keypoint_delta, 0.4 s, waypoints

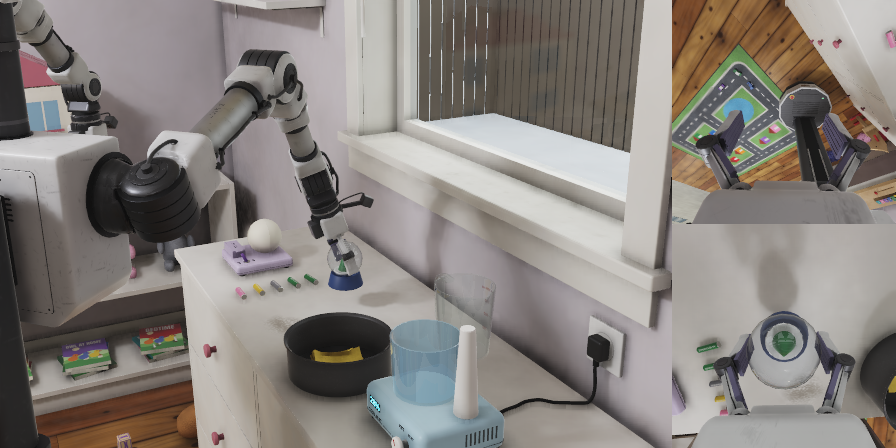R 4 674 1672, 29 95 10, 31 0 -95, 78. L -569 495 1770, 0 100 0, 93 0 -36, 96. Camera 1640, -1 33 94, 100 3 0

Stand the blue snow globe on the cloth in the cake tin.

R482451430505501485496500512 L500500500500500500500500500
